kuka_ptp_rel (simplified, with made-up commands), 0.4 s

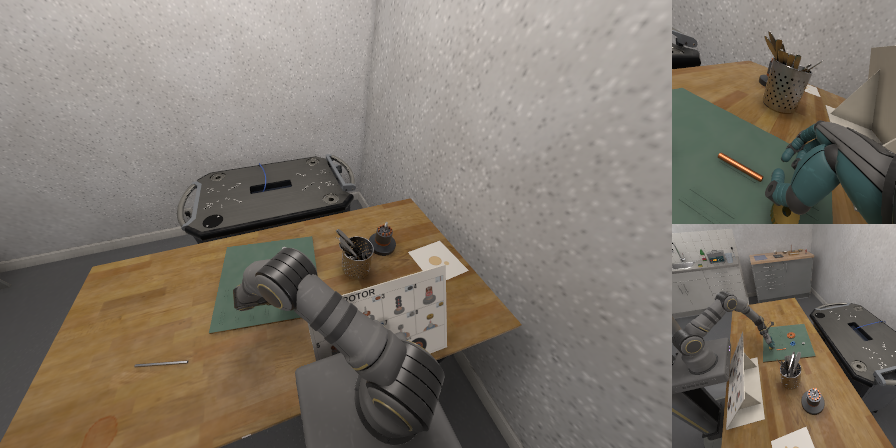R joints -38 61 4 88 127 -65 5, 464 161 56, 42 -11 -90, -14 -99 5, 5, tips 15 27 91, 15 52 91, 5 36 62. Torso joints 592. Base. Camera 17 135 816, 67 -21 -71, -30 -95 0

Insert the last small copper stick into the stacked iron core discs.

PTP_REL {A1 1.61, A2 7.75, A3 -0.84, A4 -8.67, A5 -1.53, A6 1.08, A7 -2.46}
GRIP(5.2)
